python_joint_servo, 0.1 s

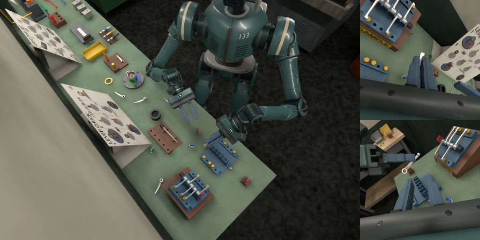R joints 34 28 -26 125 -133 65 22, 499 -55 219, 65 67 -35, 63 -74 -24, 24. L joints 51 29 -39 105 -125 63 44, 573 44 201, 59 -64 -49, -35 -76 55, 4. Torso joints 435. Base. Camera 888 92 1062, -39 -21 -90, -33 94 -7
right.servo_j([0.598, 0.497, -0.452, 2.187, -2.316, 1.131, 0.385])
right.gripper.move(0.024)
left.servo_j([0.898, 0.505, -0.684, 1.833, -2.174, 1.093, 0.768])
left.gripper.move(0.004)
torso.move(0.435)
base.move(0.000, 0.000, 0.000)

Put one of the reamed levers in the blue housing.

right.servo_j([0.572, 0.619, -0.430, 2.196, -2.272, 1.171, 0.317])
left.servo_j([0.913, 0.510, -0.756, 1.783, -2.170, 1.120, 0.651])
left.gripper.move(0.000)
